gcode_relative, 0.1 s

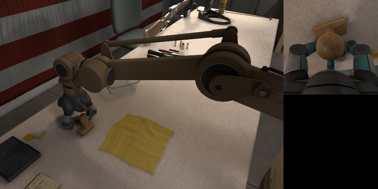R 826 76 768, 8 1 -100, 71 70 6, 62, tips 0 -41 119, 36 21 120, -36 21 120. Camera 347 454 1297, 39 -70 -60, -86 -51 3

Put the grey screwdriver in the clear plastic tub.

G91 G1 X0.1 Y-0.5 Z-2.4 A0.0 B0.0 C0.0 S62.1
